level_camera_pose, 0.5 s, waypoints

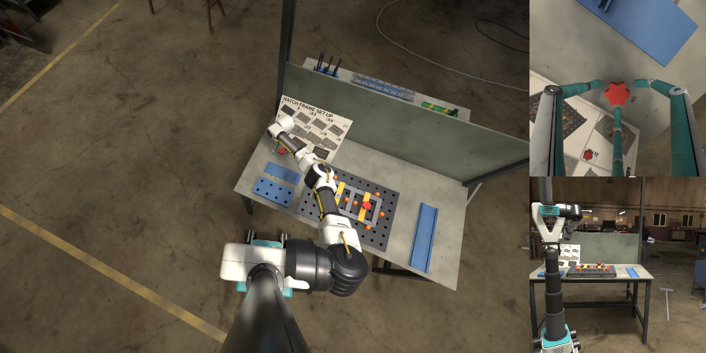R 105 1200 638, 0 100 0, -93 0 37, 66, tips 0 -39 200, 34 20 200, -34 20 199. Base. Camera 2044, 0 93 36, 100 0 0
R526800410500600500407500537066t500500500i500500500m500500500 B500500500

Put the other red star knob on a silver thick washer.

R526800410500600500407500537044t500509499i490494499m509495499
